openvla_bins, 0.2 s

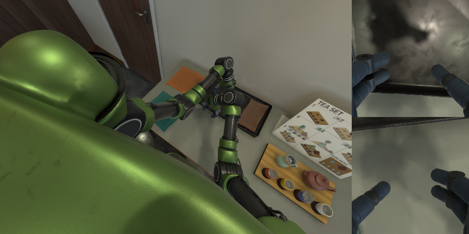R 216 -33 793, 0 41 91, 79 55 -25, 50, tips 0 -34 146, 12 33 147, -12 33 147. L 320 -159 850, 0 41 91, 79 56 -25, 50, tips 0 34 146, 12 -33 147, -12 -33 147. Base. Head 37 65. Camera 807, 0 -41 -91

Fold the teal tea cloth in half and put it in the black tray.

128 128 128 128 128 128 101 128 128 128 128 128 128 128 128 128 128 128 128 128 128 128 101 128 128 128 128 128 128 128 128 128 99 168 128 128 128
